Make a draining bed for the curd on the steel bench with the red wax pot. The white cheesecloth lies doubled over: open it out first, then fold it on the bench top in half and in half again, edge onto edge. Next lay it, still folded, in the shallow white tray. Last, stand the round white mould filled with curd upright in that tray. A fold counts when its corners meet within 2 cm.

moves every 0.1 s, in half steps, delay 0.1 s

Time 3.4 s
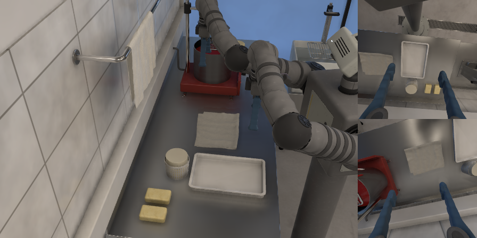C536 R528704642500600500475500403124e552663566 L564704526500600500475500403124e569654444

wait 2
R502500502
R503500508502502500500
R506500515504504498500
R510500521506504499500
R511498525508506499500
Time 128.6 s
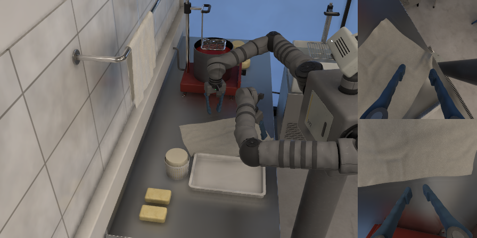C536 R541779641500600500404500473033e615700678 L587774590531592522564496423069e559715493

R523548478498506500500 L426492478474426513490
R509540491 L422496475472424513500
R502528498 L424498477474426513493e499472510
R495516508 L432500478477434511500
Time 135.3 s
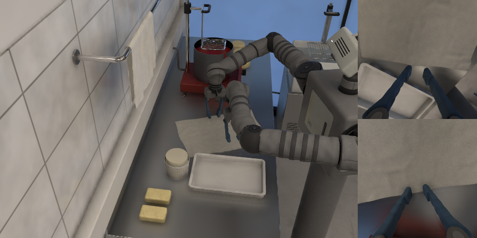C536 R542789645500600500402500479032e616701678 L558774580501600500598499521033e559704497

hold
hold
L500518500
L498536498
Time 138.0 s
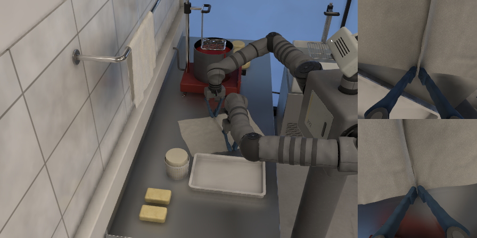C536 R541788645500600500402500480003e616701678 L557788579500600500598500522007e559713496

R486436502500508500500 L466436500502508500500
R479428504500514500500 L445428502504514502500
R477422508500518498500 L431422502506520503500
R473420507500522498500 L419418505506524505500
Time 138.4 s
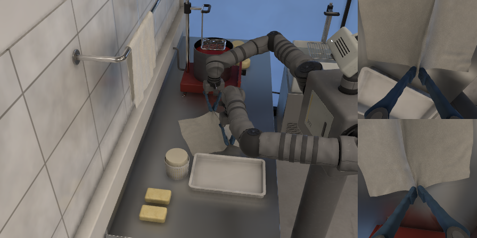C536 R539778645499600500401499484003e616700678 L551778579500600501598500518007e558706496

R473418507500522498500 L415416505508524505500
R471418507500524500500 L415416505508524505500
R469418507500522500500 L415416505509522507500
R465418506500522500500 L413416506511522511500
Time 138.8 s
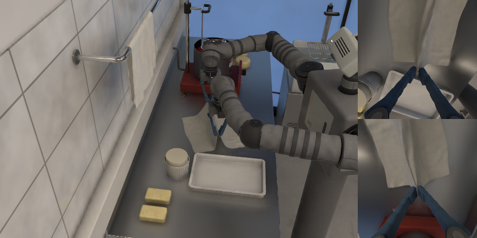C536 R535763647500600500400500496003e613700677 L537763580498600505600502504007e558696495

R461418506500520500500e455494487 L413416506513520513500
R457418505500518500500e449490484 L413416506514518516500
R455418505502518500500 L413416508516518518500
R451422505502516498500 L413420508518516520500
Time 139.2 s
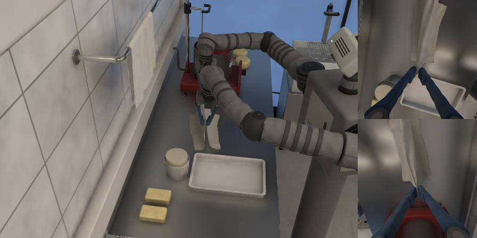C536 R528749648499600499400499509003e606699675 L523749581492599513599509492007e558688495

R447430506502514498500 L412428510518514520500
R437448509500510500500 L412446512520510520500e497502492
R434468511 L418464513522506519500
R461492508 L453490509
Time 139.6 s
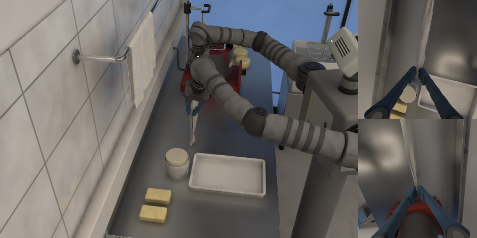C536 R521738649500600500401500516003e596697671 L509738583484596522597519486007e559685495

R498510500 L494510499504500502500
R553526492 L553530492489500491500
R592540484 L593542482480500482500
R615550479 L615552477474500479500
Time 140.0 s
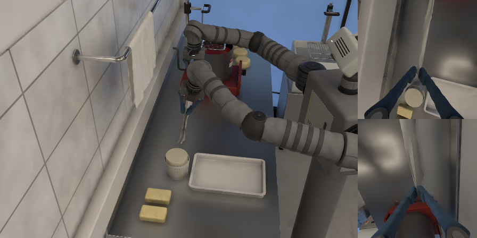C536 R517737649500600500402500518003e594697671 L504737584481594528596524485007e558687493

R619554477498500502500 L619556475474500481500
R609562480495500506500 L609564478479500490495
R595568482493500509500 L595572480484498500500
R582574485491500511500 L582576483491498511500e491534477
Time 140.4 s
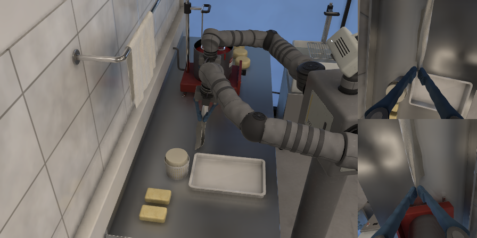C536 R534745646498600500402498518003e613697677 L521745580490598516598513483004e557687491

R574576484489500513500 L574580484492498517500
R572578486489500513500 L570580486496498520500
R570578486488502515500e605486500 L570580488496498520500
R570578486488500515500 L568580487496498520500
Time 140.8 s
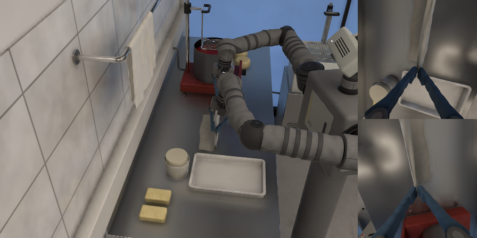C536 R549759643491599496402492518003e632694680 L537759577481598510596520483002e556693487

R570578486488500515500 L570578488496500520500
R570576486488500515500 L568576487496500520500
R566574485489500513500 L566574487498500518500
R560564487491500509500 L560564489498498514500e506532521
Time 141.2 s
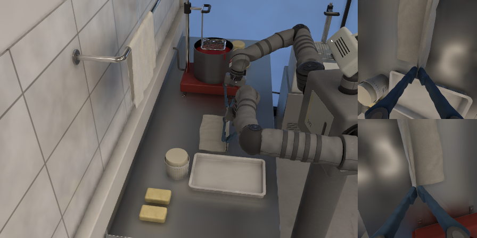C536 R561773641482598490403485519002e648692678 L549773575470595508593531483002e556698488

R553554490495500508500 L553556490
R547546491498500504500 L545546491498500504500
R541540492500500502509e529502491 L539540492498500502510
R533530494 L533528494
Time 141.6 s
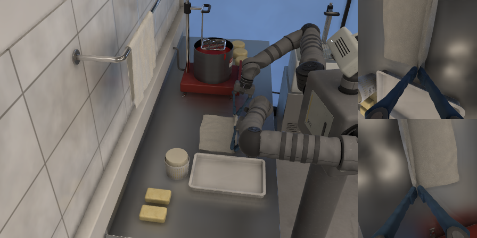C536 R569782639478597486404481520002e658690676 L557782573464593507591537484002e557703491

R525520497500500500523 L527516495500500500523
R516508498 L517504496
R510500499500500500511 L510498497500500500522
L506494499
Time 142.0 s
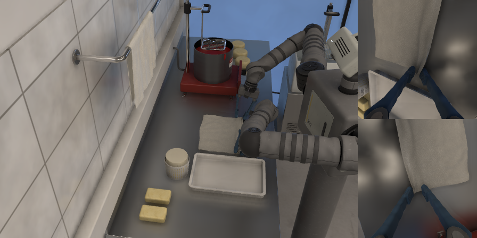C536 R575787638477596486404480520026e661690675 L563787572463593507591538483024e557704493

R504494500 L504492500
R502482500 L504482500
R500468500500502498507 L506472499500500498503
R494454495500512496500 L503458492499500494500
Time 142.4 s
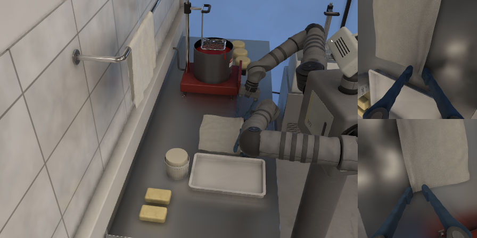C536 R576786638477596486404480520027e663690674 L564785572463593507591538483027e557703493

R487448491501524490511 L498450486498500486500
R472452483504544482500 L485448474495500475500
R458460475505562476511e398524527 L474452465494500465503
R451468468505576470500e366534529 L465458456492500459500
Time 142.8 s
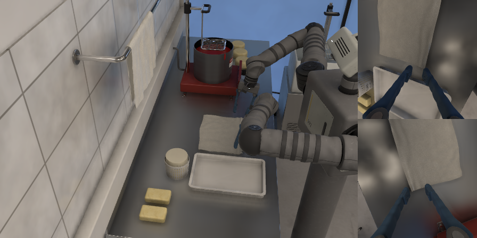C536 R574778637481598490406485531045e660689675 L564778570469595505593531483030e556699489

R447472466505584470512 L463460454493500457500
R444478458505586474500 L468464448494500463500
R439486447504588480513 L470468444495500471500
R437496437501590488500 L475474437
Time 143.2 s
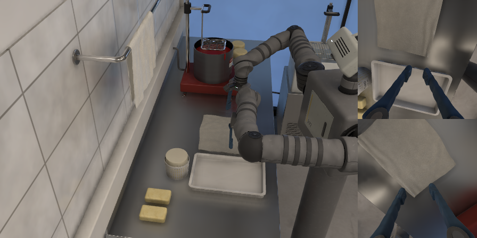C536 R566773631495600498429498571067e637694679 L558771562493600501598508482033e554697479

R433504430501590494513 L479478431499500492500e497492433
R432510428500592498500 L482480430e500492430
R432512426500590500508 L484482430e502492430
R441510435500578502500 L485486438
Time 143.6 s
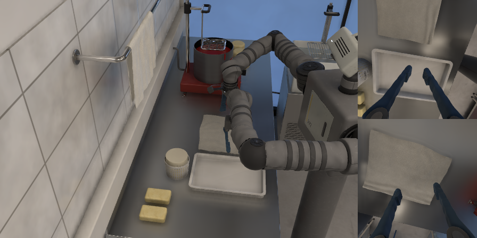C536 R556772622500600500469500595092e614700678 L554767552500600500598500482033e554696467

R453508449500562500500 L489488451
R472504467500540500500 L493492469
R484502484 L496496483
R495500493500508502500
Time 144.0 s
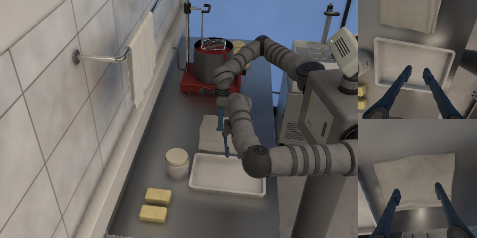C536 R546774611501600500515500599100e600704673 L552764542500600501598500482033e554694458

hold
R500500500
hold
hold
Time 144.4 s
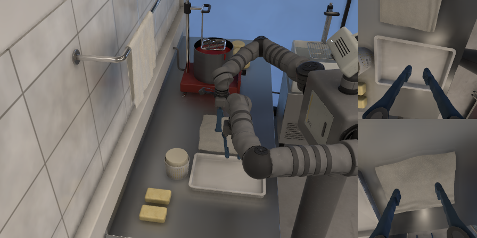C536 R545774610500600500518500598100e599704673 L551764541500600500598500482033e554694457

R504514498
R510530499
R518554498500498500500
R520568498500496500500
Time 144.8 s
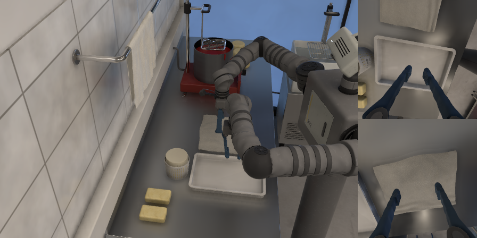C536 R545776610500600500518500598100e600704673 L551764541500600500598500482033e554694458

R518566498
R512554497
R506536499
R502520498500504500500
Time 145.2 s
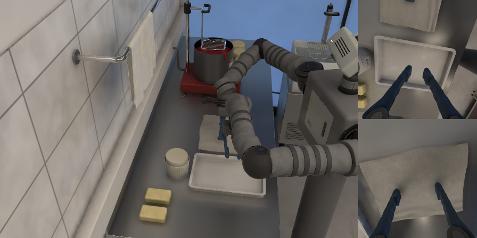C536 R549788609500600500517500599100e600707673 L551764541500600500598500482033e554694458

R502508500500520500500
R506506501500536500500
R510506501500554500500
R512506501500568500500
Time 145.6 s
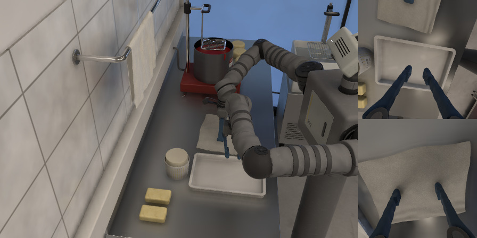C536 R549789609500600500529500596100e601708673 L551764541500600500598500482033e554694458

R514506502500576500500
R514506502500580500500e506496503
R514506500500580498500
R514506498500580500500
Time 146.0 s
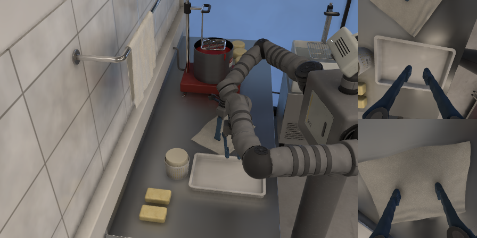C536 R551789609500600500562500578100e602708674 L551764541500600500598500482033e554694458

R513506491500580500500
R512506483500580500500
R509506471498578500500
R510506461498578500500
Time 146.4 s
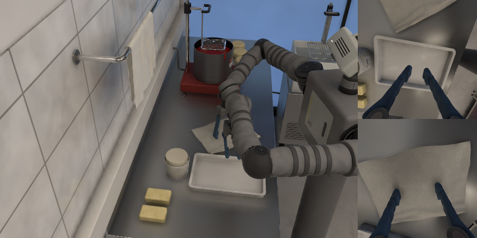C536 R553789608500600500593500536100e602708674 L551764541500600500598500482033e554694458

R511506453498576500500
R510506451500574500500
R507506458500562500500
R506502468500546500500
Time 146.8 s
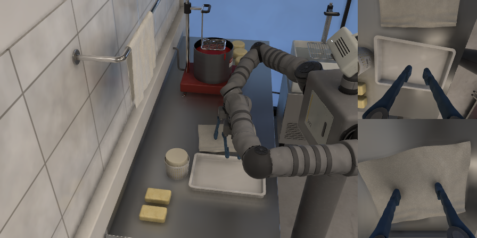C536 R555789600500600500600500493100e598711671 L551764541500600500598500482033e554694458

R504490482500528500500
R503476494500512500490 L500500502
R504456515500504500490 L497504510
R508442537498498500460 L492510521
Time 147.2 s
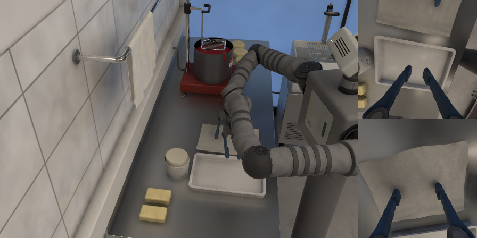C536 R555786597500600500597500478100e595713670 L551764541500600500598500482033e554694458

R513440568498496500460 L486518539
R516444590500494500460 L480522554
R516454592500494500475 L484526571
R513464578500496500489 L490526585
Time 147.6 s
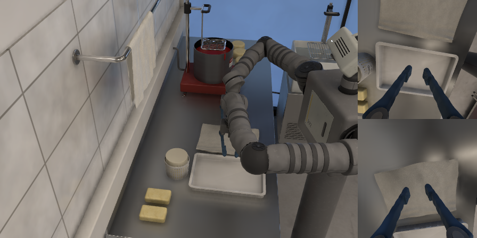C536 R557777609500600500598500480038e605705675 L549767548500600500598500482033e554695463

R508476551 L503524601
R505488527 L512522612
L517518604e515520602
L517516586e517520584
